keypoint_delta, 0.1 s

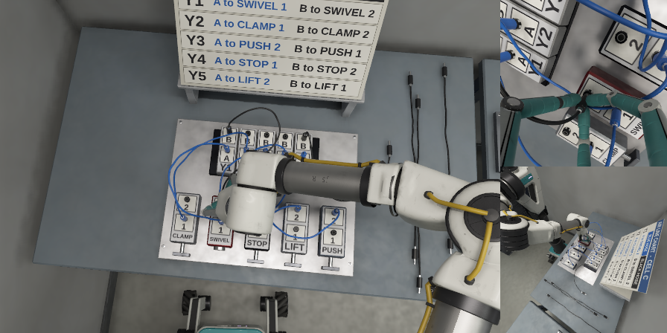R -67 1008 171, -22 95 22, -17 18 -97, 7, tips 0 -10 198, 7 5 198, -8 6 198. Base. Camera 1083, -1 97 24, 100 1 0

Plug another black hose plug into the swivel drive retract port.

R499501500502500505500502496t500516494i481487491m521487490
